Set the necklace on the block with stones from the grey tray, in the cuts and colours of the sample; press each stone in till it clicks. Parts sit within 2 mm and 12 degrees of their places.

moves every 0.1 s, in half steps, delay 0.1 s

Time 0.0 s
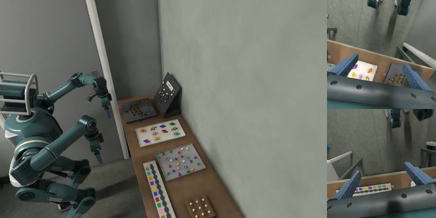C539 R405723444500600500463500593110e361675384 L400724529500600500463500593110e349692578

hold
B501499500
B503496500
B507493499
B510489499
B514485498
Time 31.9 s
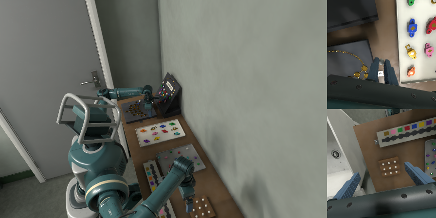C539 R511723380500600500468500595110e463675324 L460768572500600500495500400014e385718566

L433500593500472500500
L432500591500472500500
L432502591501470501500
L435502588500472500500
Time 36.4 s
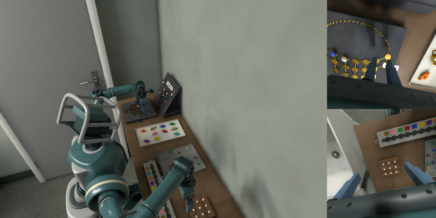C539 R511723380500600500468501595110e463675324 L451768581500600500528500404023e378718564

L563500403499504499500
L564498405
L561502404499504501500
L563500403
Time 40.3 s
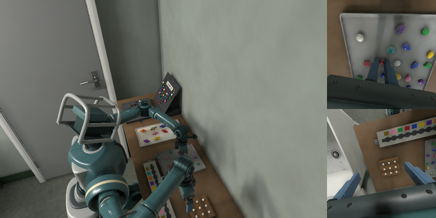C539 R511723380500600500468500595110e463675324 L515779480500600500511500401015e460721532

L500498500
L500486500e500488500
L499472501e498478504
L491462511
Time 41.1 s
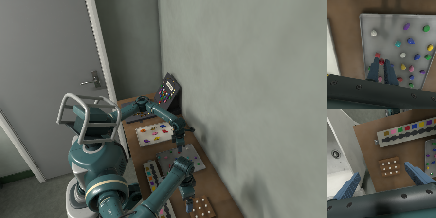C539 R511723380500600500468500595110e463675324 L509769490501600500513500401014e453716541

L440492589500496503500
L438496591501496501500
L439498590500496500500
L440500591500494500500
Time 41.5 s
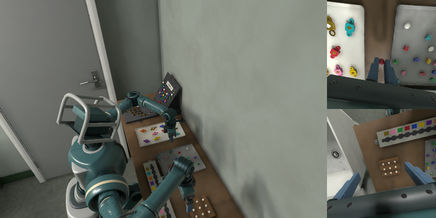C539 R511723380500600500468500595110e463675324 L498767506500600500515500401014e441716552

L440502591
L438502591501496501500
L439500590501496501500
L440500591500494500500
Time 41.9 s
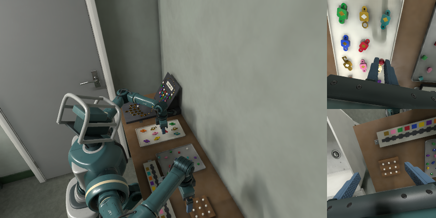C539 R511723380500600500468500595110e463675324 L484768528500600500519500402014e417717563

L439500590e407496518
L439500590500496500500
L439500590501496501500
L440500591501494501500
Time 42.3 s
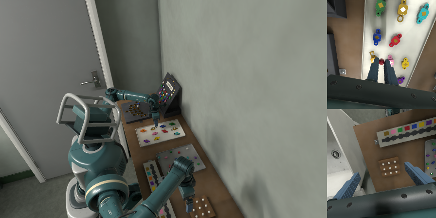C539 R511723380500600500468500595110e463675324 L471768547500600500522500402014e398717566

L440500591
L439500593500496500500
L439500590500494500500
L439500590
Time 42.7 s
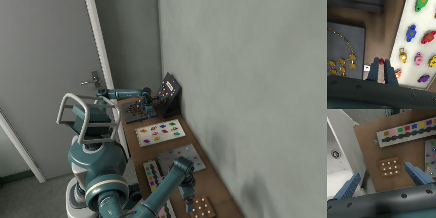C539 R511723380500600500468500595110e463675324 L460768563500600500525500403014e387718566

L439500590501496501500
L440502591501496501500
L442502590500494500500
L442502587
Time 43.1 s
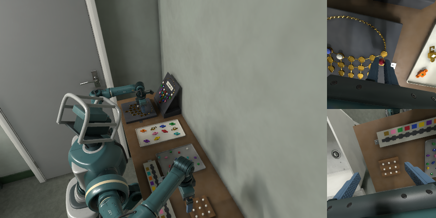C539 R511723380500600500468500595110e463675324 L447768582500600500528500404014e376718564

L446502580501496499500
L460502560
L475502537501498501500
L488500517
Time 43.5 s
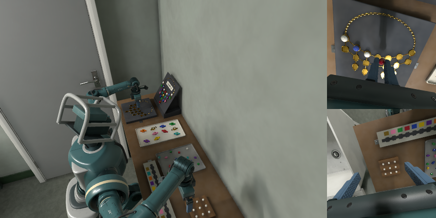C539 R511723380500600500468500595110e463675324 L437768597500600500530500405014e371718562

L497500506
hold
hold
L500512500
L499522499
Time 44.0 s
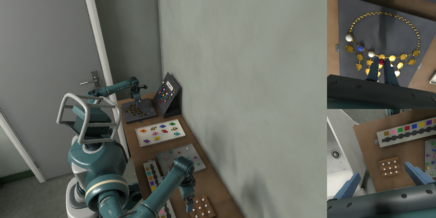C539 R511723380500600500468500595110e463675324 L437768598500600500531500405014e371718562

L499526499
L500522500
L500516500
L500512500
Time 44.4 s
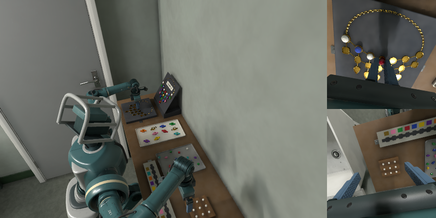C539 R511723380500600500468500595110e463675324 L437773598500600500531500405014e371718562

L500510500
L500512500
hold
hold
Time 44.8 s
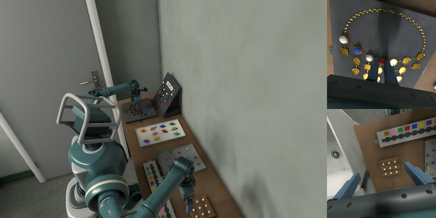C539 R511724380500600500468500595110e463675324 L437774598500600500531500405014e371718562

L500506500
L500500500
hold
L500498500
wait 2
L500502500
L500504500500500500514
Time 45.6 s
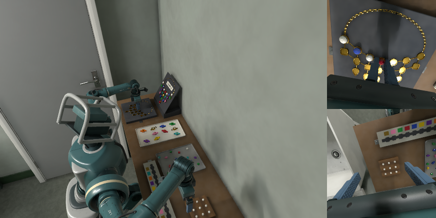C539 R511723380500600500468500595110e463675324 L437774598500600500531500405014e371718562

L500504500500500500505
hold
hold
L500498500
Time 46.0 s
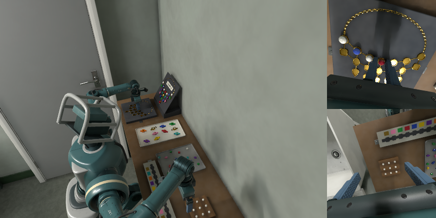C539 R511723380500600500468501595110e463675324 L437775598500600500531500405019e371718562

L500484500
L501470499
L509470489500496500500
L521478475500494500504
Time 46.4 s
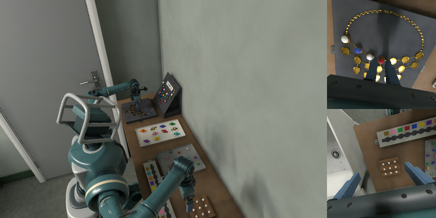C539 R511723380500600500468501595110e463675324 L437771598500600500531500405019e371718562

L541486453500490500500
L559492434500486500500
L569496422500482500500
L572498416500480500500
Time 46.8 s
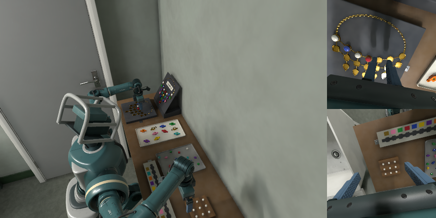C539 R511723380500600500468501595110e463675324 L445768589500600500537500407023e374718563

L575498413499480501500
Re499500499 L575500413497480500500e562494511
L574500415499480499500
L574498415500480500500
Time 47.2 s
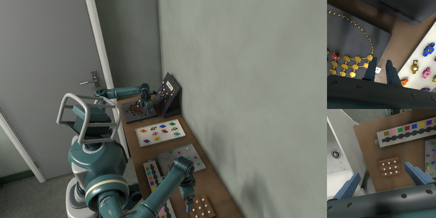C539 R511723380500600500468501595110e463675324 L462768569500600500552500414023e388717566

L575500413499480501500
L575500413500480500500
L575500413499480499500
L574500415499482499500
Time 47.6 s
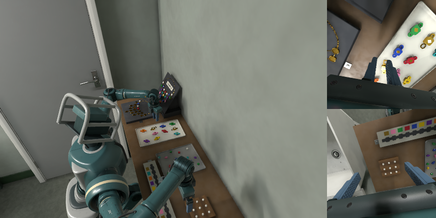C539 R511723380500600500468501595110e463675324 L475768553500600500562501422023e402717566

L574500415500480500500e591494480
L574500415500480500500e593488473
L575498413500480500500e595492466
L575500413499480499500e592500461
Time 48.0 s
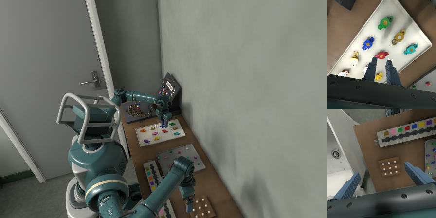C539 R511723380500600500468501595110e463675324 L491768535500600500573500431023e421716562

L575500413499480499500e592496452
L574502415500482500500e585498448
L574502415500482500500e586500439
L574504415499480499500
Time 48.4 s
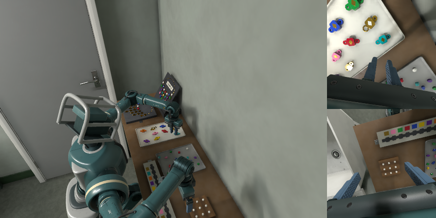C539 R511723380500600500468501595110e463675324 L508768515499600500582501443023e445715549

L572510419499482499500
L565514426501484499500
L549514444501488499500
L531510466501492499500
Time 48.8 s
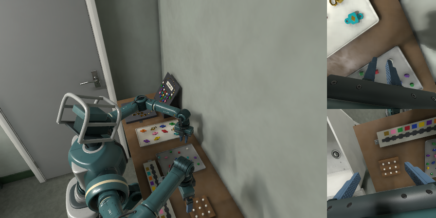C539 R511723380500600500468501595110e463675324 L521770500499600500588501453023e456716538

L515506486499496499500
hold
hold
hold
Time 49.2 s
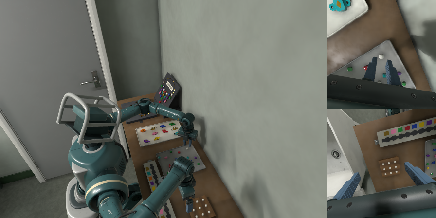C539 R511723380500600500468501595110e463675324 L525771496500600500590500457023e460717533

L500504500500490500500
L500510500500482500500
L499516501500478500500
L499520501500480500500
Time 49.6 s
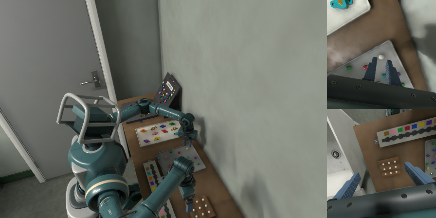C539 R511723380500600500468500595110e463675324 L525772496500600500593500464023e460718533

L500526500500486500500
L500530500
L500524500
L500516500
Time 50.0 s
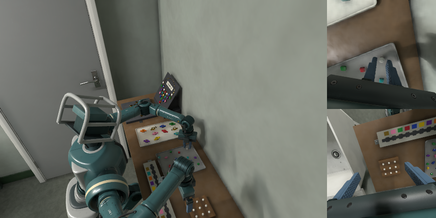C539 R511723380500600500468500595110e463675324 L525777496500600500596500472023e460720533

L500508500
hold
hold
hold
L500498500500500500477
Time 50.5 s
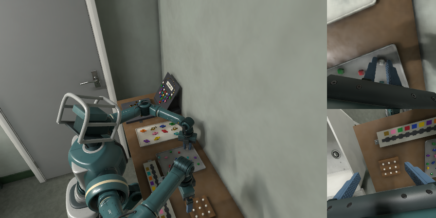C539 R511723380500600500468500595110e463675324 L525779496500600500596500472023e460721533

hold
hold
hold
L500492500
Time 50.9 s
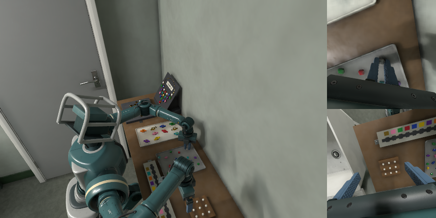C539 R511723380500600500468500595110e463675324 L525779496500600500596500472014e460721533

L500478500
L494466505500502500500
L485458516500506500500
L468460536500512500500
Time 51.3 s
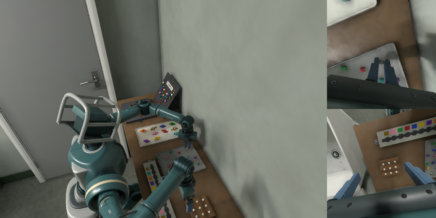C539 R511723380500600500468500595110e463675324 L525775496500600500596500472014e459719534

L449468559500518500500
L432480577500522500500
L424488585501524501500
L422494587501524501500
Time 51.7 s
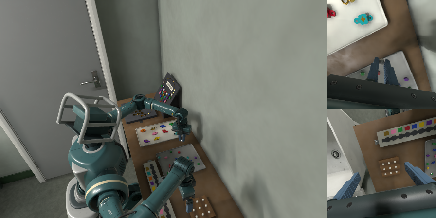C539 R511723380500600500468500595110e463675324 L513768509501600500591499458014e445716549

L422498587500524503500
L423500588499526501500
L423500588500526500500
L421500588500526500500
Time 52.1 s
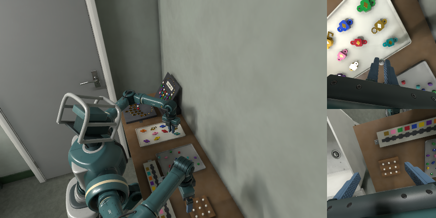C539 R511723380500600500468500595110e463675324 L497768528501600500582499443014e426717560

L421500588501526501500e403496531
L421502588501526501500
L422500587500526500500
L421502588500524500500
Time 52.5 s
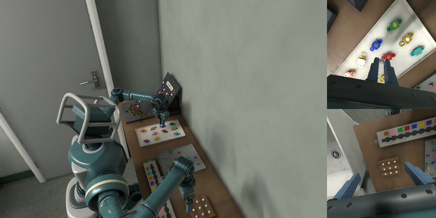C539 R511724380500600500468500595110e463675324 L480768546501600500570500428014e405717566

L422500589501524501500
L423500588501526501500
L423500588500526500500
L422500587500526500500
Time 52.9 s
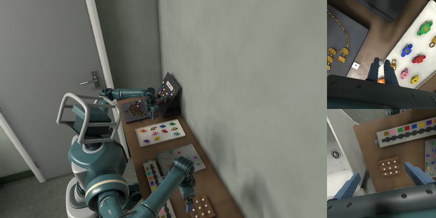C539 R511723380500600500468500595110e463675324 L464768564500600500555500417014e387718566

L421500588501526501500
L424502585501526501500
L428502581500524500500
L440502567501520499500
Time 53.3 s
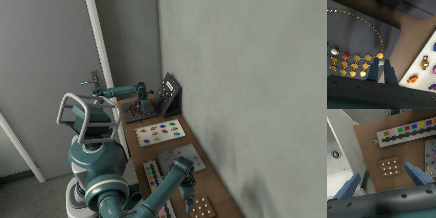C539 R511723380500600500468500595110e463675324 L448768582500600500539500408014e374718563

L457502548503514500500
L478502526501508501500
L491502511
hold
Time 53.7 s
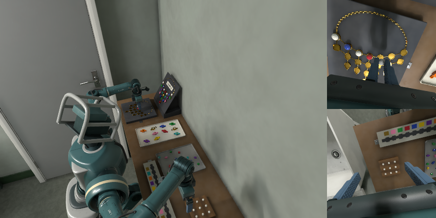C539 R511723380500600500468500595110e463675324 L440768591500600500531500405014e371718562

hold
hold
L500510500
L500522500
L500526500
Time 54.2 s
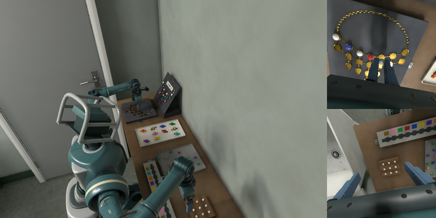C539 R511723380500600500468500595110e463675324 L440770591500600500531500405014e371718562

L500522500
L500516500
L500512500
L500510500
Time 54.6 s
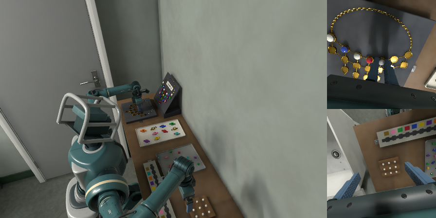C539 R511723380500600500468501595110e463675324 L440774591500600500531500405014e371718562

L500512500
hold
hold
L500504500
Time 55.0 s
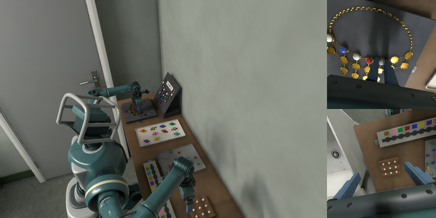C539 R511724380500600500468500595110e463675324 L440774591500600500531500405014e371718562

L500500500
L500498500
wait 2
L500500500
L500504500500500500514
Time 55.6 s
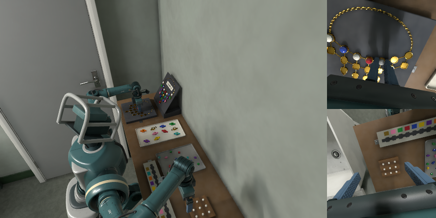C539 R511723380500600500468500595110e463675324 L440774591500600500531500405014e371718562

L500504500500500500505
hold
hold
L500498500
L500484500
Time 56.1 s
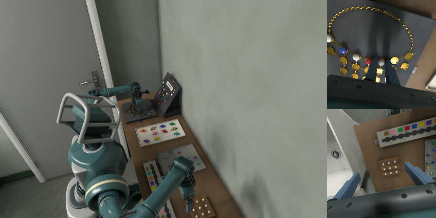C539 R511723380500600500468501595110e463675324 L440775591500600500531500405019e371718562

L503470497
L506468486
L512478469500500500504
L526486443500498500500
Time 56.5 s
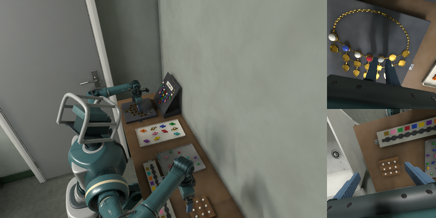C539 R511723380500600500468501595110e463675324 L441769589500600500531500405019e371718562

L538492418500496500500
L544496401500496500500
L546496397500494500500
L547498395
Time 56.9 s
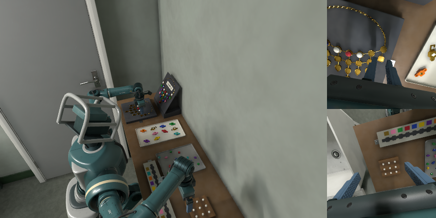C539 R511723380500600500468501595110e463675324 L449768572500600501533501406023e375718564

L547500393499496501500
Re500502500 L549500394497494500500e560496512
L549500394499494499500
L549498394500494500500
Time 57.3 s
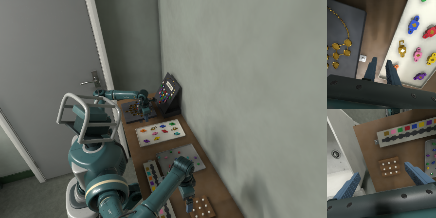C539 R511723380500600500468501595110e463675324 L457768553500600500537500407023e383718565

L546502391499496501500
L546502394499496501500
L547500395499496499500
L549500394499494499500
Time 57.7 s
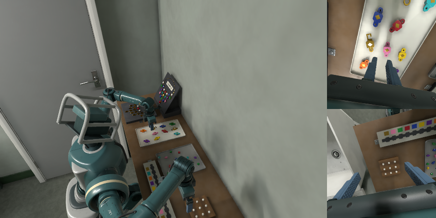C539 R511723380500600500468501595110e463675324 L467768530500600500540501408023e401717566

L547500395500494500500e606490475
L549500394500494500500
L549498394
L547498393497496500500
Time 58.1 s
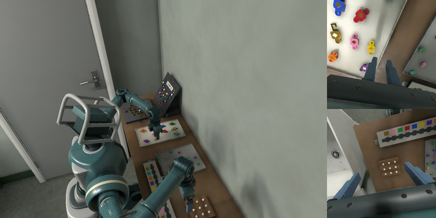C539 R511723380500600500468501595110e463676324 L479768506500600501544501410023e430715559

L547500393497494500500
L547500395
L547502395500496500500
L546504394500496500500
